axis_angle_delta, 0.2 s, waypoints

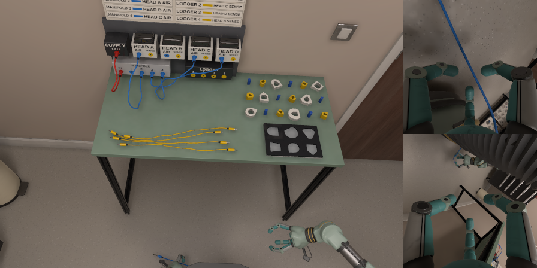R 391 -245 664, 0 77 -64, 1 64 77, 59, tips 0 -38 147, 33 19 147, -32 19 147. L 364 137 119, 37 -44 -82, 92 6 39, 45, tips 0 30 133, 26 -15 132, -26 -15 132. Base. Camera 46 122 2035, 53 -3 -85, 3 -100 5

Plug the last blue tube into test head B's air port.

right position: 0.0 0.0 0.0; gripper: 5.9; thumb: 0.0 0.0 0.0; index: -0.1 0.0 0.0; middle: 0.0 0.0 0.0
left position: 1.1 -1.1 -2.2; rotation: 0.96 -0.20 0.20 0.2; gripper: 4.5; thumb: 0.0 0.0 0.0; index: -0.1 0.0 0.0; middle: 0.0 0.1 0.0
base: 0.0 0.0 0.0
